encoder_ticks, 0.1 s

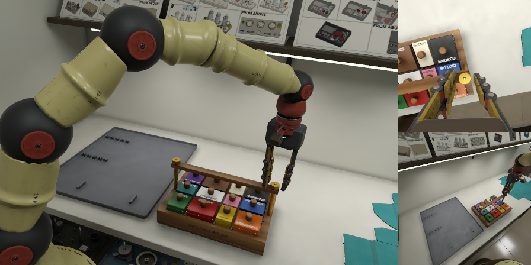R joints 19 18 21 74 0 67 -34, 640 -203 1038, 0 0 -100, 25 -97 0, 38. Torso joints 146. Base. Camera -55 -549 1545, 65 61 -45, 71 -70 6
2260,2248,2285,2893,2052,2809,1666,38,146,0,0,2048

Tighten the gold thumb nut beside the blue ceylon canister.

2260,2249,2285,2892,2052,2810,1666,0,146,0,0,2048
